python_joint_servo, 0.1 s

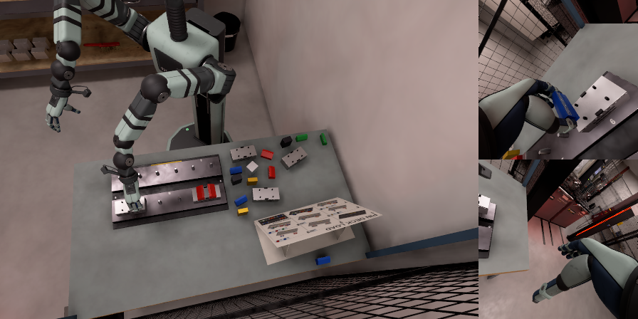R joints 152 19 32 109 38 -9 -9, 540 -160 1178, 0 0 -100, 100 0 0, 81, tips 13 -10 103, 18 89 104, 3 90 105, -11 90 102. L joints 123 -14 7 82 33 -18 46, 615 187 1015, 0 0 -100, -69 -73 0, 50, tips 13 -8 104, 18 -71 105, 4 -72 105, -11 -64 102. Torso joints 822. Base. Camera 689 636 2129, -38 -17 -91, -56 82 8
right.servo_j([2.660, 0.336, 0.565, 1.899, 0.658, -0.161, -0.152])
right.gripper.move(0.081)
right.move_thumb(0.013, -0.010, 0.103)
right.move_index(0.018, 0.089, 0.104)
right.move_middle(0.003, 0.090, 0.105)
right.move_ring(-0.011, 0.090, 0.102)
left.servo_j([2.153, -0.243, 0.125, 1.425, 0.570, -0.316, 0.801])
left.gripper.move(0.050)
left.move_thumb(0.013, -0.008, 0.104)
left.move_index(0.018, -0.071, 0.105)
left.move_middle(0.004, -0.072, 0.105)
left.move_ring(-0.011, -0.064, 0.102)
torso.move(0.822)
base.move(0.000, 0.000, 0.000)

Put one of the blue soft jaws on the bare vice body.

right.servo_j([2.663, 0.336, 0.567, 1.901, 0.660, -0.162, -0.151])
left.servo_j([2.096, -0.224, 0.160, 1.379, 0.608, -0.278, 0.772])
left.gripper.move(0.035)
left.move_thumb(0.014, -0.032, 0.100)
left.move_index(0.018, -0.056, 0.104)
left.move_middle(0.003, -0.062, 0.103)
left.move_ring(-0.011, -0.065, 0.102)
